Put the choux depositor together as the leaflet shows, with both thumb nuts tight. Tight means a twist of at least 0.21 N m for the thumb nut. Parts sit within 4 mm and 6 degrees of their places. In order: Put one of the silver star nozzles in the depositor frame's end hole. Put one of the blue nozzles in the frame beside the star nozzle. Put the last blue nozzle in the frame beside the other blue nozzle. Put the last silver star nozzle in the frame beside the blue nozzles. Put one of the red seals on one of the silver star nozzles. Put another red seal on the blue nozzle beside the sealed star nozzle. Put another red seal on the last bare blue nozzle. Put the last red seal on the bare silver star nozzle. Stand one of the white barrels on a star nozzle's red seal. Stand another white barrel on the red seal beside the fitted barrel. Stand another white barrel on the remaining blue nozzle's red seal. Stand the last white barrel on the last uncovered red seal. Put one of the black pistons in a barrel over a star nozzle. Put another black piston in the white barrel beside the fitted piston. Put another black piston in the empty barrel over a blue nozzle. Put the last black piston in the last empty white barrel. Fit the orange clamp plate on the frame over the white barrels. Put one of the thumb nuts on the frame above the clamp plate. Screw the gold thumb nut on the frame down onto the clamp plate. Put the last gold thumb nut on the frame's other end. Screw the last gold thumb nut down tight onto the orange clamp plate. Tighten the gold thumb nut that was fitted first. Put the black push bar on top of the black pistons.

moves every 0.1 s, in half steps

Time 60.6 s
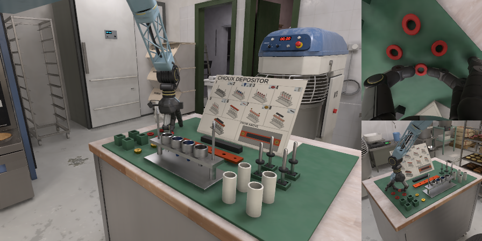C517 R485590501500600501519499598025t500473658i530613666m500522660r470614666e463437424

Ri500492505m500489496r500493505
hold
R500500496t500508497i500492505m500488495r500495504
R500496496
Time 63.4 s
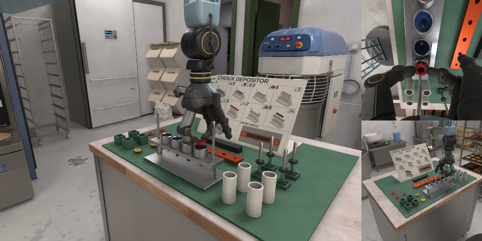C517 R513562404500600500571500570025t500474658i530596676m500522661r470604673e512378396

hold
hold
R500500500500502500500
hold
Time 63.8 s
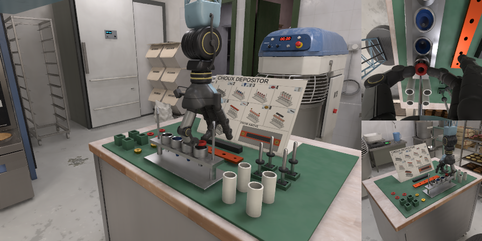C517 R513562403500600500571500570025t500474658i530596676m500522661r470604673e512378396

hold
R499506503
R499512503
R499516503
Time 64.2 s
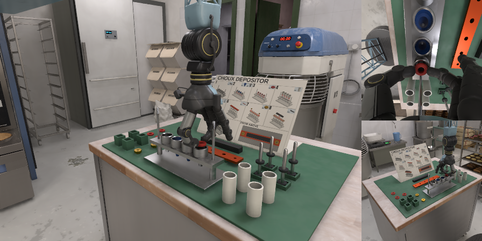C517 R513564404500600500572500569025t500474658i530596676m500522661r470604673e512379397

R501514502t500506497i500499500m500490495
R500510500t500502499m500497499
R500506500t500499500i500501500m500501500
Ri500501500
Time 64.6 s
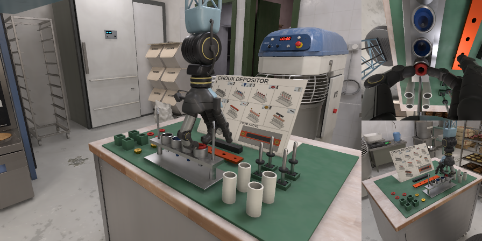C517 R513566404500600500572500569025t500473658i530595676m500522660r470604673e513381397

Rt500498500
Rm500502501
Rt500496501m500505501
Rt500492501i500509495m500511501r500507496
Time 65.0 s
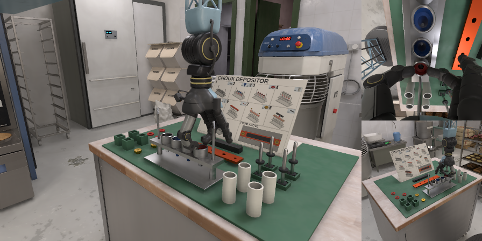C517 R513566404500600500572500569026t500472657i530596676m500522660r470604673e513381397

Rt500489502i500517490m500514501r500511493
Rt500489502i500522486m500513501r500510493
Rt500493501i500518488m500504500r500508494
Rt500501499i500512491m500498500r500505496
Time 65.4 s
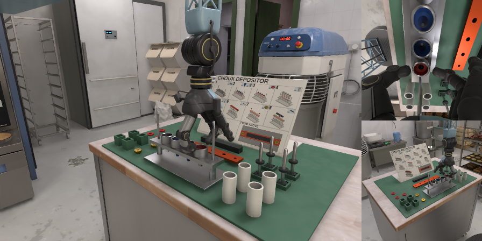C517 R513566404500600500572500569050t500462659i530617663m500535661r470613667e513381397

Rt500504499i500507494r500505496
Rr500505496
Rt500501500m500498499r500510492
R500496500t500502499i500498502m500495498r500507494
